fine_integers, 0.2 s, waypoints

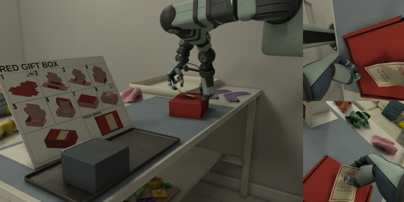R 532 -2 897, -49 15 -86, 85 29 -44, 24, tips 13 21 104, 20 58 105, 5 57 106, -8 34 55. L 426 -43 860, 60 -51 -62, 63 -18 76, 3, tips 12 -29 104, 13 -51 105, 5 -37 63, -8 -34 56. Base. Camera -220 1002 1123, 66 -72 -23, -74 -67 1
53175,-247,89673,-15981,-20769,2532,2354,1297,2109,10442,1961,5768,10519,490,5678,10553,-837,3399,5508,42627,-4287,85958,18989,12142,3198,273,1232,-2853,10412,1300,-5088,10527,495,-3684,6261,-814,-3410,5570,0,0,0

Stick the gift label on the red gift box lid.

54036,-3,89273,-15956,-20714,2561,1665,1301,2565,10353,1982,5649,10469,489,5397,10434,-837,3401,5264,42354,-2506,87458,19086,12106,3117,1059,1249,-2861,10396,1024,-6605,10725,490,-3671,6256,-812,-3411,5581,-8,7,6
